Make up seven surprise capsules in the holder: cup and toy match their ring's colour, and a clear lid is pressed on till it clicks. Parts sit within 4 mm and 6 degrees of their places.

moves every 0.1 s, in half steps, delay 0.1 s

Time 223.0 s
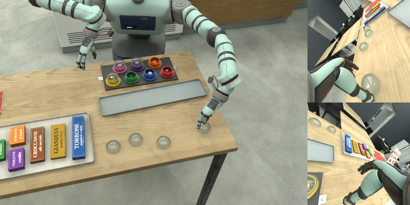C549 R435717497502600501448502415072t513497605i518581605m503581605e382666551 L564735433502600500567499574049t513503605i513419605m505463562e581694522

R404496454497492501500
R408498456499494502500
R417498460499494502500
R436498468
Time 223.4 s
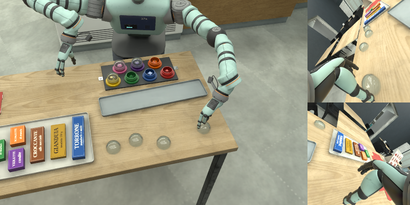C549 R414717486501600501453501412072t513497605i518581605m503581605e372673560 L564735433502600500567499574049t513503605i513419605m505463562e581694522

R451498477497498501500
R464496482497498501500
R472496488498498499500
R485496494500498500500
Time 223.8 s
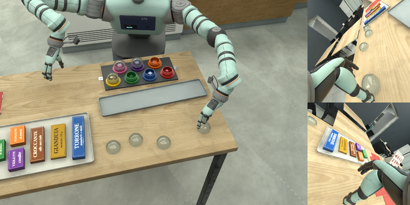C549 R404717481501600500455501411072t513497605i518581605m503581605e369676563 L564735433502600500567499574049t513503605i513419605m505463562e581694522

hold
R501496503
hold
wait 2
L501498507
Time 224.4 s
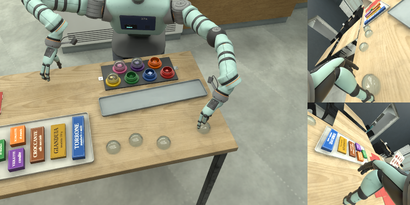C549 R403717480501600500455501410072t513497605i518581605m503581605e368676564 L564735433502600500567499574049t513503605i513419605m505463562e581694522

R504496502
hold
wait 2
Lm500500501
Lt500502500i501497500m500499510
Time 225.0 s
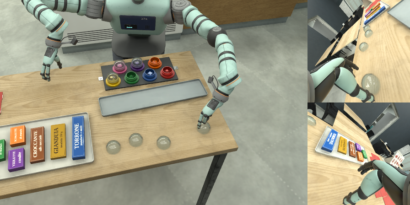C549 R403717480501600500455501410072t513497605i518581605m503581605e369676563 L565735433502600500567499574049t513503605i513419605m505463562e581694523

Lt500505499i503495500m499489528
Lt500506499i504494499m498463539
Lt500506498i504496499m499452530
Lm500464513
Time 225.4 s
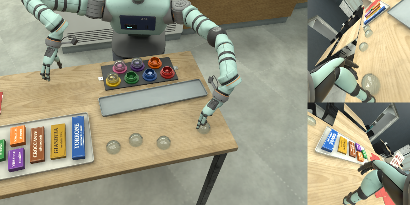C549 R403717480501600500455501410072t513497605i518581605m503581605e369676563 L565735433502600500567499574062t513507604i515413605m504452592e581694522

Lm500480501
Lt500501500m500490500
hold
hold
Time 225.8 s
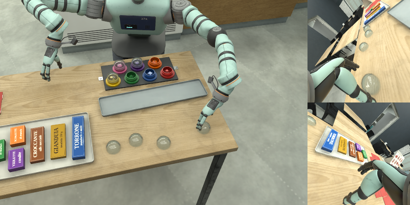C549 R403717480501600500455501410072t513497605i518581605m503581605e369676563 L565735433502600500567499574081t513511603i518414605m504411605e581694522

hold
L501504503t500496501i500502500m500503500
L503510503t500495501i500503500m500505499e491522492
L503518503t500494501i500502500m500505500e492526492
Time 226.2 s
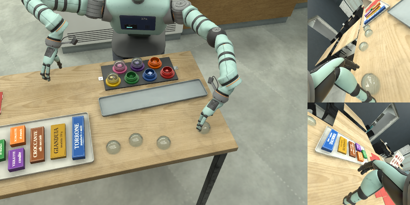C549 R403716480501600500455501410072t513497605i518581605m503581605e369676563 L565735433502600500567499574081t513510603i518415606m504411606e581695522

L501522503t500495501i500499499m500505500e492524494
L500522504
L500522504i500497498
L500516504t500498500i500494498
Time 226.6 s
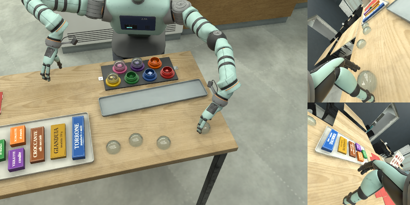C549 R403717480501600500455501410072t513497605i518581605m503581605e369676563 L565741433502600500567499574071t513503605i517421607m504417605e582699522

L500512504t500496501i500495499m500501500
L500510504t499500500i500497499
L500506504i500499499
Lt500502499
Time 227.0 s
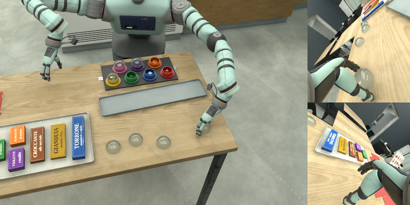C549 R403717480501600500455501410072t513497605i518581605m503581605e369676563 L565744433502600500567499574070t513501605i517418606m504418605e582701522

Lt500499500i500498500m500501500
L498496506t500496500i500500501m500502500
Lt500501500i500500499m500499500
Li500500499m500499500
